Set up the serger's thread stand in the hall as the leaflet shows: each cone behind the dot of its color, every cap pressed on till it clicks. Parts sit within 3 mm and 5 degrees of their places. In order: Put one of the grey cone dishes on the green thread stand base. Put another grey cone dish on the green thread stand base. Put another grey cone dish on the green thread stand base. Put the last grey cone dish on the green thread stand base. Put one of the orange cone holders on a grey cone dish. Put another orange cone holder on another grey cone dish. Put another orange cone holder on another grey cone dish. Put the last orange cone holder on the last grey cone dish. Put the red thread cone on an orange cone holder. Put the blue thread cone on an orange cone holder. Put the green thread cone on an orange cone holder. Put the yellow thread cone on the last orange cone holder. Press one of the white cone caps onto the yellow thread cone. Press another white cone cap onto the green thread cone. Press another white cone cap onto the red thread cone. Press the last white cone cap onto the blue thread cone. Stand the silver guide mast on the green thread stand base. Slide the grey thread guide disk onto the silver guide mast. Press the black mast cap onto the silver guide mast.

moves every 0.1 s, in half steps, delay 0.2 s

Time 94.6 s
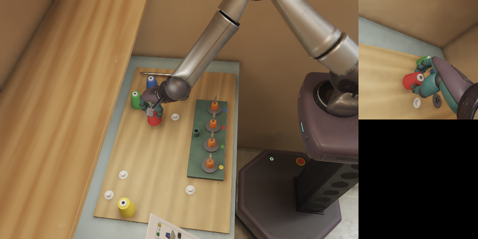C557 R465717400500600500420500561034t515523624i524572625m506572625r490542557l478541551e544605420

hold
R506494500
R524484497500502500500
R546470493500504500500
R574456489500506500500
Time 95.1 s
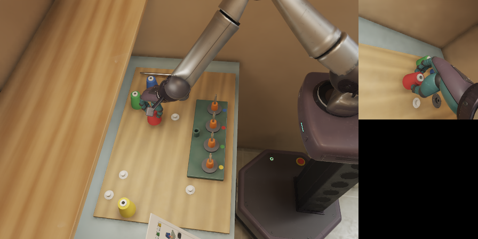C557 R466716400500600500421500561034t516523624i524572625m506572625r490542556l478542551e545604420

R592446488500508500500
R604442486500510500500e563430491
R607442486500510500500e568430489
R608444485501510499500e573430482
R610444486500510497500e578430472
